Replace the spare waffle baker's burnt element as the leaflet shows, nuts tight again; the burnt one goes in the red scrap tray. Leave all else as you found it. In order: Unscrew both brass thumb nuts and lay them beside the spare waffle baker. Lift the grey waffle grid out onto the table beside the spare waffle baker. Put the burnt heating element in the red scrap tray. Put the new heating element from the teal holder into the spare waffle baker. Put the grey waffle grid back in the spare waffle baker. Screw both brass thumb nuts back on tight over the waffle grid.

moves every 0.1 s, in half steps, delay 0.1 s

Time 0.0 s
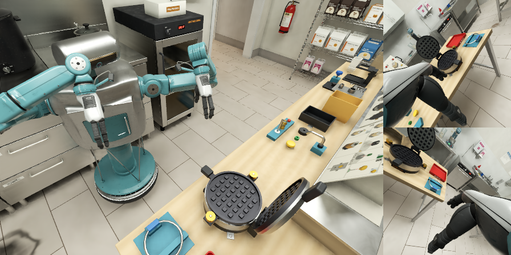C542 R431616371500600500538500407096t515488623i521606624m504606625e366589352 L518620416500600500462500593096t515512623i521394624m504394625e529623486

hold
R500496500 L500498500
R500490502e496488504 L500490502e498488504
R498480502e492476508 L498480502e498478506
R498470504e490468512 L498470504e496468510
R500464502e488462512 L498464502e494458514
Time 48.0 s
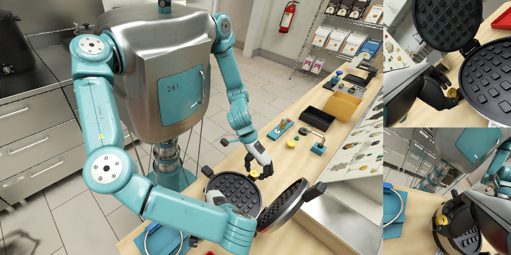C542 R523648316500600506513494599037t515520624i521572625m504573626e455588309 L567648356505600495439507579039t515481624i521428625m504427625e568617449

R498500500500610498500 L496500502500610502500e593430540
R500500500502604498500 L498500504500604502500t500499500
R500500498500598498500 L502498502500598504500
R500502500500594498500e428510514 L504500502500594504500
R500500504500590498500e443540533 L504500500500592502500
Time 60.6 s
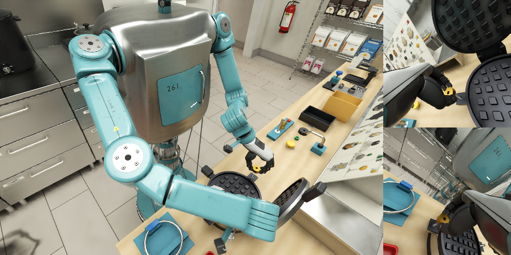C542 R523641316497600506454493588022t515527624i521565625m504563624e475581313 L567642356508600498405508531021t516472624i521437625m504435625e558618432

R496500504500508500500 L496500504500506500500t499490498i500505499
R486500514500528500500 L486500518500526500500t499490498i500504499
R475500527500552500500e413516470 L477500533500548500500
R461500537500576498500e373520467 L465500545500570500500t500491498i500503499e552494587
R451502543500592498500e345520476 L457500553502584502500t500492498m501504499e562480601
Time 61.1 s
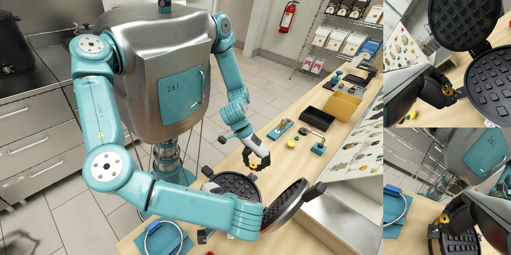C542 R518642321499600506487494599022t516527624i521565625m504563624e458585308 L563642362507600495421508560022t515472624i521437625m504435625e564618444

R449504545502600500500e338514490 L453504557502590502500t500493498i499502499e566466604
R453510545502602500500e344504504 L453512557500592502500
R457524545502602498500e356496515 L459532551500592502500
R461540541502600498500 L465554543500586502500t500489497i500505499m500506498
R467562533502592498500 L475570531500572502500t501485496i500508498m500507497
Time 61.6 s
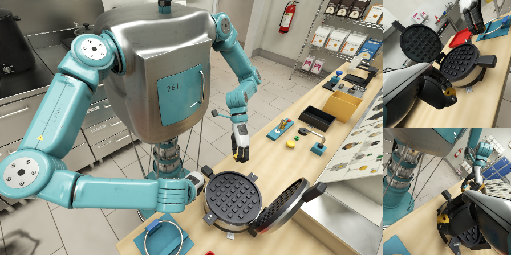C542 R506647332504600503571495570022t516527624i521565625m504563624e420586309 L551649375501600493490507599022t515472624i521437625m504434626e579607468

R477576527502582498500t501514497i500489497m500498499 L484574520500560502500t501484496
R485578522502568498500 L490572516500548500500t501485496
R490570518500552498500 L494562512500536500500t501486496
R494552512500530498500 L496548508500520500500t501487496i500506498
R498534504500512498500t502512497i499491498 L498530502500508502500t500488497
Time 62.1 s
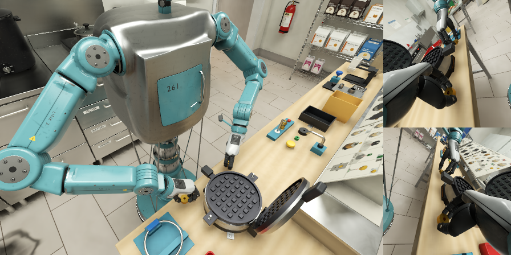C542 R502665338506600502597494523022t515527625i521565625m504563624e409594319 L548665379499600493529507595021t515472624i521437625m504435625e583602470

R500516500t502511497i499492498 L498514500i499505499
Rt502510497m501499499
Lt500487497
Ri500491497
Rt501514496i500488496m500497499 Lt500488497m500506498
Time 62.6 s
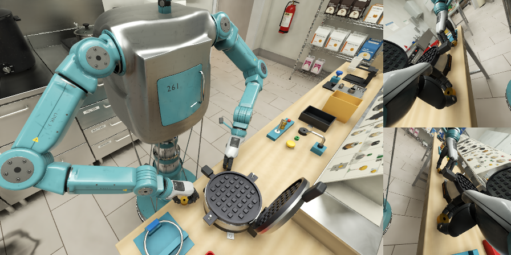C542 R502667338507600502597493521023t515527624i521566626m504564624e409595319 L547667379498600493530507595021t515472624i520437625m504435625e583603470

Rt502516496i499487496m500496499 L500502500t500490498i500504499m500505499
Rt501507499i499495499m500498500 Lt500496499i500502499m500502499
Rt501500500i500501500m500501500 L502500500t500501500i500499500m501500500
R500498498t500499500i500502500m500502500 L502498500t500501500m500499500
R498494498t500498500i500502500m500502500 L500494498t500501500i500498500m500498500
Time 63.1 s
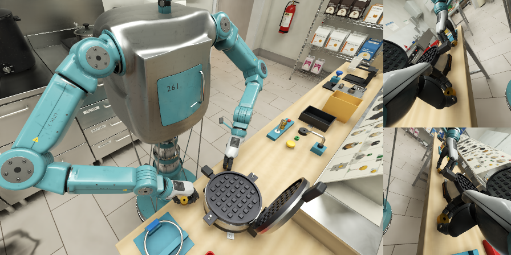C542 R502667337507600502597493521025t515526624i521567626m504565624e409595319 L548667379498600493530507595024t515474624i521436625m504434625e583603470

R500482500498504500500t500498500i500502500m500503500 L500482498500496500500t500502500i500498500m500498500
R502468502500508500500t500496500i500503500m500504500 L502466498500492500500t500504500i500496500m500496500
R500454502500512500500t500492500i500508500m500509500 L504456500500488500500t500509500i500490500m500491500
R500448500500514500500m500508501 L502448496500486500500t500507500i500490500
R500446500500514500500 L500444496500486500500m500495500
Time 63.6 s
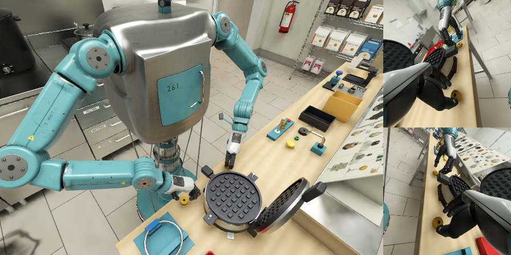C542 R502658338507600501599493514040t515519624i521574626m504573625e407593319 L548658379498600493522507597040t515481624i521427625m504425625e584602471

R502446500500514500500 L500444496500486498500
R502452500500512500500m500501500 L500454498500488500500
R502464500500510500500 L500466498500492500500
R500478500 L502480500500496500500
L500492500500498500500
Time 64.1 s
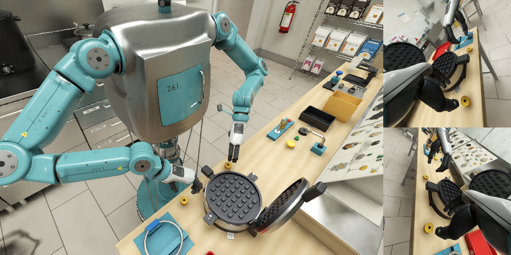C542 R502647338507600500600493504044t515517624i521576626m504576625e405590319 L548647378499600493514507599044t515482624i521424625m504424625e585601471

hold
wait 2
Lt500502500i500498500m500502499
Lt500509501i499489502m500514492
Lt500520501i497479501m501529474
Lt500525499i495476498m502529462
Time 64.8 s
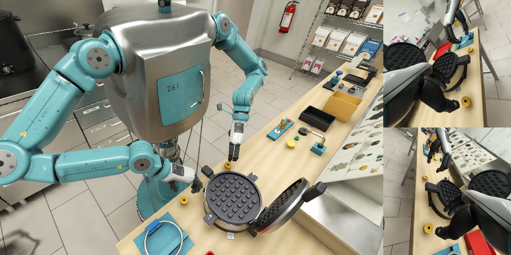C542 R502647338507600500600493504044t515517624i521576626m504576625e405590319 L548647378499600493513507599051t515491626i520412627m504440616e584601471

Lt501521497i496482496m502517460
Lt500512497m501504475
Li499496499m500500489
Lm500500496
hold
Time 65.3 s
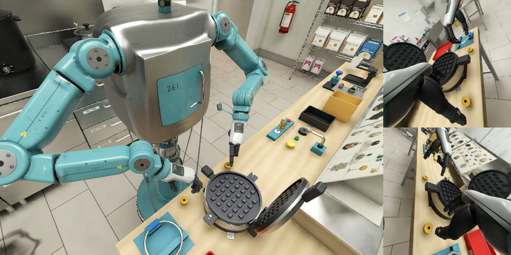C542 R502647338507600500600493504044t515517624i521576626m504576625e405590319 L548647378499600493513507599073t515512623i515394623m506456576e584601471

Rt500499500i500502500m500499500
Rt500492501i499510501m500489495
Rt500482501i496520501m501472476
Rt500475499i495525498m501472461
Rt500478498i495519497m502482459
Rm501495476
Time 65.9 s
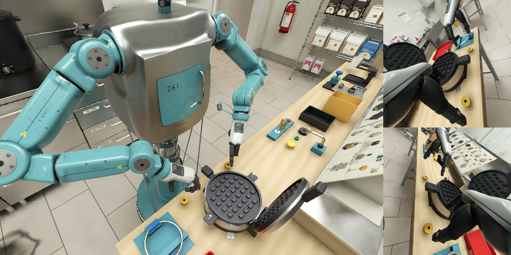C542 R502647338507600500600493504061t515497625i517599626m505547594e405590319 L548647378499600493513507599072t515512623i515394624m506456574e584601471

Rm501497491
Rm501499495
hold
R502500500500502500500t500507502i500493502 L500498500500498500500t500492502i500502501
R508496490500514500500t500513502i500487502 L508496492500488500500t501486502i500507502
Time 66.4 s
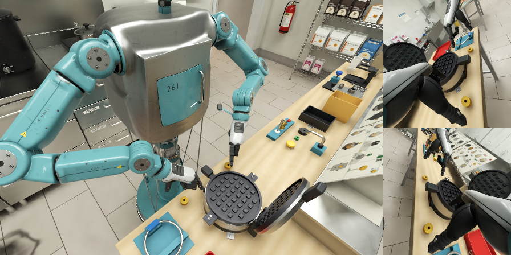C542 R502647338507600500600493504072t515488623i515605624m507544575e405591319 L548647378499600493513507599072t515512623i515394624m506456574e584601471

R517492478500526502500t500515501i500484499 L518492482502474500500t501484500i500511501
R527488465502542502500t500512497i500488495 L529488469504458500500t500487495i500512501
R537486455502556504500t500509492i500490488 L539486461504444500500t500489489i500512495e481530456
R539486451500562504500t500508489i500496492 L543484457502438500500t500494492i500512488
R541484451500564504500t500502494i500497492 L545482455502436500500t500498494i500506492
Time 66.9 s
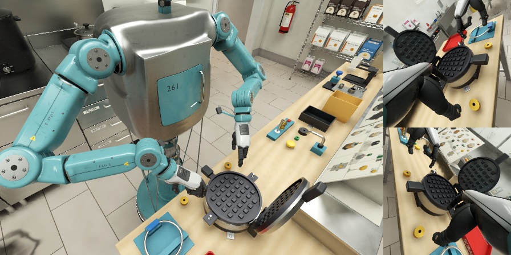C542 R508644330504600500595496469041t515508620i515583617m507544575e413600322 L555644371501600495478505597041t516490617i515412623m506456574e580608462

R541488451500564504500t500503493i500498496 L543486455504438500500t500498494i500503492
R543496449500560504500t500505499i500495499m500500499 L543494455504440500500t500496495i500500501
R541516457500544502500t500502497i500499499m499500500 L535514457502456500500t500491496i500506500m500500498
R535534467498524502500t500501497i500500499 L527536461500474500500t500498500i500501500m500501500
R524544481498510500500 L517546472500488498500t500496500i501506497m500500499
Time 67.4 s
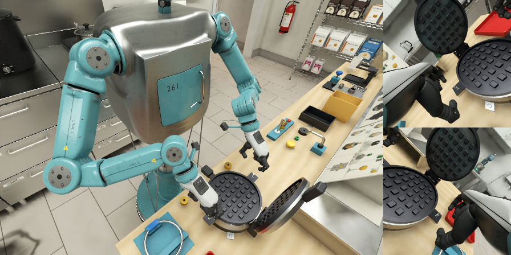C542 R519645317501600500569499428034t515513613i515580612m506544574e430611327 L566644360501600498435502576031t516484610i516420616m506456573e572614446

R514544492 L510546484t500493499i501510496m500500497
R506542498e500504506 L504540492t500489498i501513497m500500497e498502502
R502536498 L502536498t500492498i500508498m500500497
R500532498 L502532500t500510501i499490499m500500503
R500530500500500500500 L500532502
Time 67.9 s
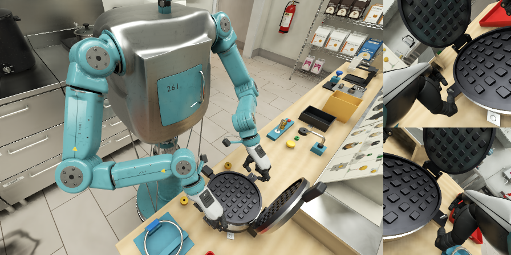C542 R522655315501600499567498426034t515513610i515580611m506544574e431612329 L568655357502600499432502573015t516474609i517432611m506457570e570615446

R500518500 L498520502
L500508502t499504500
hold
hold
hold
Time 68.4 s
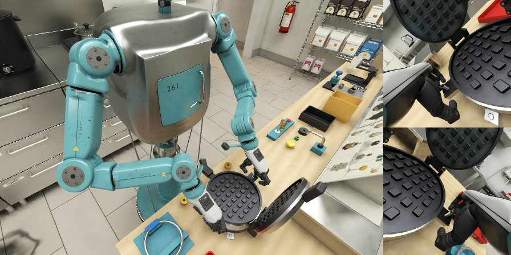C542 R522659315501600499567498426034t515513610i515580611m506544574e431613330 L568659357502600498432502574034t515487610i515419611m506457574e570615447

hold
hold
L500498500
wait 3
Rt501505496i501496496 Lt501495496i501505496
Rt502510496i502490496 Lt502490496i501510496
Rt502511497i502489497 Lt502489497i502511497
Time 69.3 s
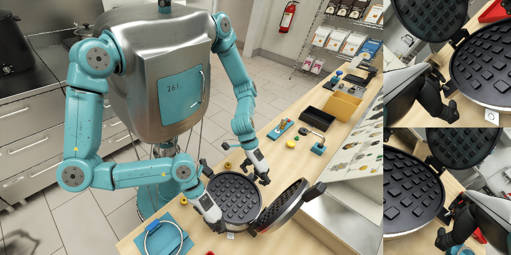C542 R522659315501600499567498426030t516516608i516578609m506544574e431613330 L568659357502600498432502574030t516484608i516422609m506457574e570615447

Rt501511499i501490499 Lt501489499i501510500
Rt501508500i500495500 Lt500499500i500501500
Rt499498500i500495500 Lt500494497i501508496m500500498
Rt500502498i502491496m501500499 Lt501484493i503516490m500500497
Rt501513494i504482490m501500497 Lt503476489i505523486m500500497
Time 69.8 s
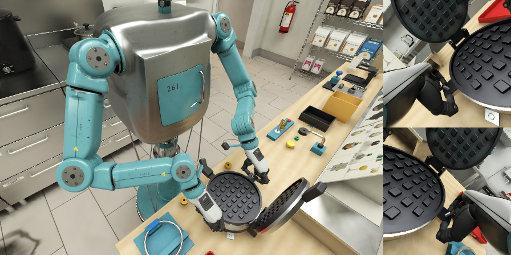C542 R522659315501600499567498426017t517524607i517568608m506544574e431613329 L568659357502600498432502574015t517474606i517432607m506456573e570615447

Rt503524489i505477485 Lt503478491i504521489m500500497
Ri504478487m500500497 Lt504475489i505523488m500500497
Rt503525489i504475486m500500497 Lt503475489m500500497
Rt503523490i505476487m500500497 Lt503475488i504523487m500500497
Ri505476488m500500497 Li505523487m500500497
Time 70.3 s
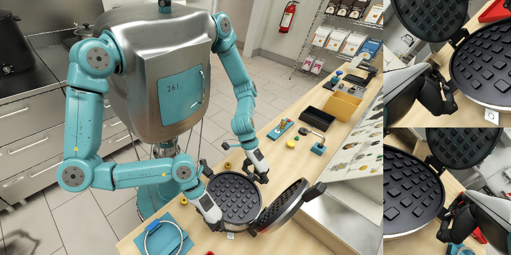C542 R522659315501600499567498426014t517526606i518566607m506544570e431613329 L568659357502600498432502574013t517473606i517433606m506456568e570615447

Rt503521491i505478488m500500497 Lt503477489i505523488m500500497
Rt502519492i504479489m500500497
Rt502516493i504481490m500500497 Lt502478490i504521489m500499497
Rt501515493i503482491m500500497 Lt502479490i504520489
R500498502t501514494 L500498498t502480491i504519490
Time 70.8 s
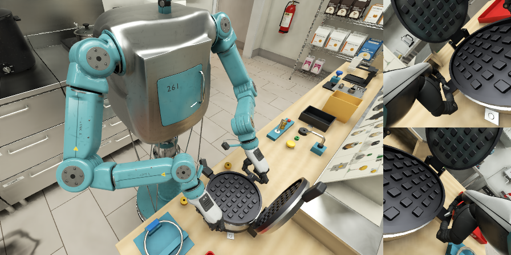C542 R522659315501600499567498426014t517526606i518566608m507544565e431613329 L568659357502600498432502574014t517473606i518433607m506456564e570615447

R500496502i503483492m500501498 L500496498t502481491
R502492500t501513494 L498494498
R502490500 L498492498t501481491i496518490
R502484500t501512495i503484492 L496486496t500481491
R500478502 L496478498t501482492i495517491
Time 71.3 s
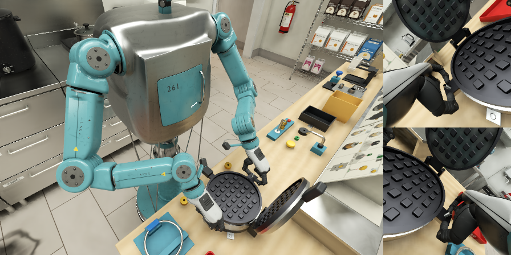C542 R522658315501600499567499426015t517526607i517566608m507545563e431613329 L568658357502600499431502573014t518473607i525434608m506455563e570615447

R500474500i503485492 L496474500i497516492
R500472502t502511495i503485493 L498472502t503484492i498515492
R500470500t501511495i503486493 L498470502i499515493
R500466500 L500468500t503485492i500514493
R500470500 L502472498i501513494
